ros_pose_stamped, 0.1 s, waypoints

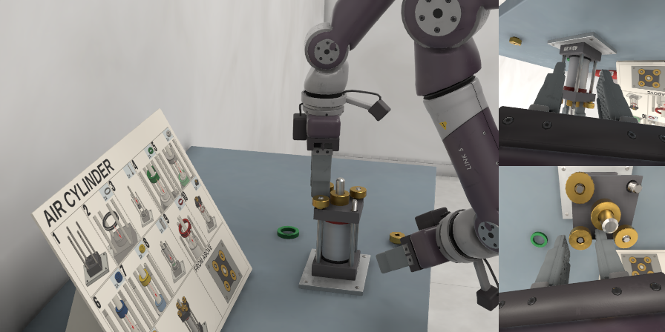R 520 -27 142, 0 1 -100, -32 95 0, 35. L 367 73 88, 66 -48 -57, 59 81 0, 42. Base. Camera 173 1162 633, 34 -87 -35, -93 -37 1
right_pose: {position: {x: 0.5201, y: -0.0272, z: 0.1420}, orientation: {x: -0.165, y: 0.986, z: 0.003, w: 0.000}}
right_gripper: {position: 0.0345}
left_pose: {position: {x: 0.3669, y: 0.0731, z: 0.0881}, orientation: {x: 0.274, y: 0.843, z: -0.145, w: 0.439}}
left_gripper: {position: 0.0416}
base: {forward: 0.0000, left: 0.0000, turn_left: 0.000}

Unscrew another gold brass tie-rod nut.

right_pose: {position: {x: 0.5201, y: -0.0319, z: 0.1422}, orientation: {x: 0.075, y: 0.997, z: 0.002, w: 0.001}}
left_pose: {position: {x: 0.3670, y: 0.0731, z: 0.0875}, orientation: {x: 0.274, y: 0.843, z: -0.145, w: 0.439}}
